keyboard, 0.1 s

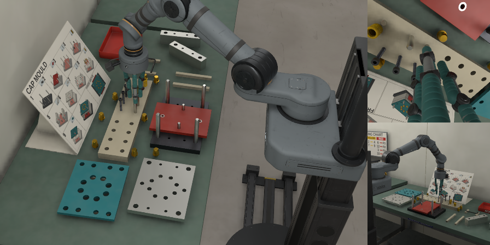R -131 1196 1362, 0 100 0, 92 0 -40, 28. Base. Camera 1304, 3 70 72, 100 -4 0

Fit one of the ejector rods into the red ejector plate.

> f10
